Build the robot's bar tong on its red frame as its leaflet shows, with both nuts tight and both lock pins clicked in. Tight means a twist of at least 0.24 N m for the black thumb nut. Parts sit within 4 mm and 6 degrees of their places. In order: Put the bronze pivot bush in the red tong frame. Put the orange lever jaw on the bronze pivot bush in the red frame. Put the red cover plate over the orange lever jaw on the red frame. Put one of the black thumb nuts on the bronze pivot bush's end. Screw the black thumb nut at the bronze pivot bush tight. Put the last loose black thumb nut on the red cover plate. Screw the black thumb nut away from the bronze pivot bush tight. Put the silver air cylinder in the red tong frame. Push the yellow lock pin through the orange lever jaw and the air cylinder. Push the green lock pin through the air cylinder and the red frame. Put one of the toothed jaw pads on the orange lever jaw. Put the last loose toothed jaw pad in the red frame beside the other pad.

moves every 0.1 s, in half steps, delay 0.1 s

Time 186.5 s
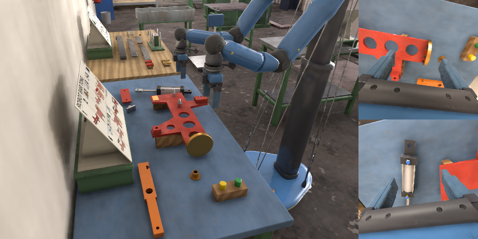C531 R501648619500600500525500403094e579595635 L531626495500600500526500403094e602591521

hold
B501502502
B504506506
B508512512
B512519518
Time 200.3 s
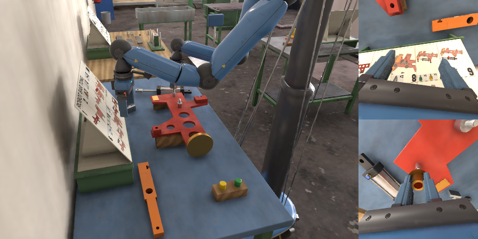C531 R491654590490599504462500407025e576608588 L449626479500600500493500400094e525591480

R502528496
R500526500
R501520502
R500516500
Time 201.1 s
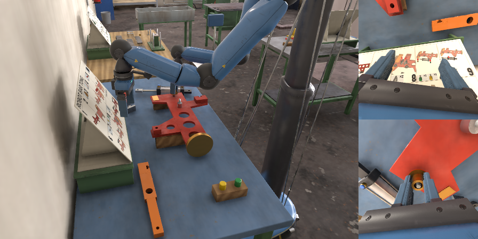C531 R491662589490599504461500408025e577608588 L449626478500600500493500400094e525591480

hold
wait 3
R501512502
R503524501
R503524501
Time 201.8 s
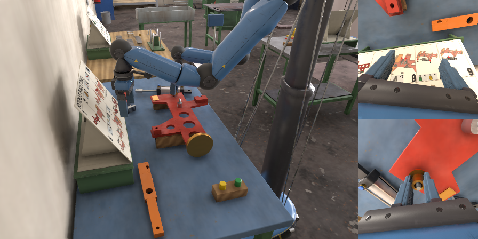C531 R491665589490599504461500408025e577608588 L449626478500600500493500400094e525591480

R503520501500500500517
hold
R503502501
hold
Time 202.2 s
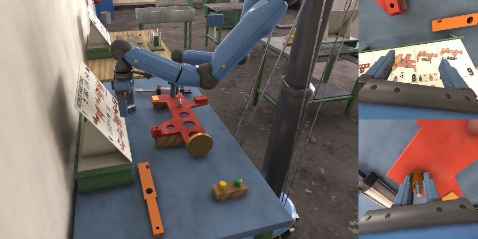C531 R491667589490599504461500408025e577608588 L448626478500600500493500400094e525591480

hold
hold
R500500500
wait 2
R500476500 L509508482500514500474
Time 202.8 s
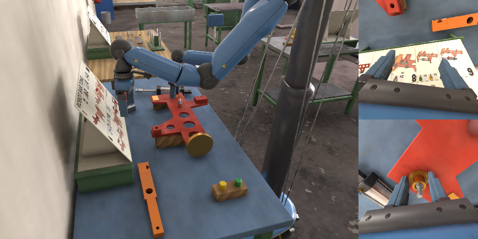C531 R492667589490599504461500408042e577608588 L449626479500600500493500400094e525591480

R502452503500502500536 L520518458499530503500
R509440513500512500500 L529528432500546500500
R520442525499522498500 L538536414499558498500
R525458534499530498500 L543542403500564500500
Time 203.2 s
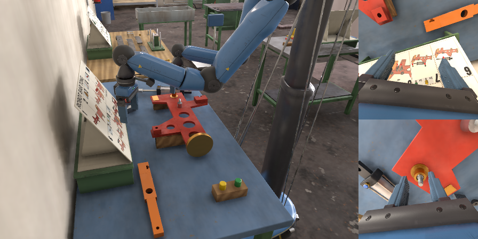C531 R493657591490599504455500411056e578608589 L453630467500600500466500406085e531595475

R528478541499536498500 L544546405500566500500
R541490564498550497500 L534540422500554500500
R556496586498566497500 L525536437497542499500
R564500594498574497500 L520546448497536499500
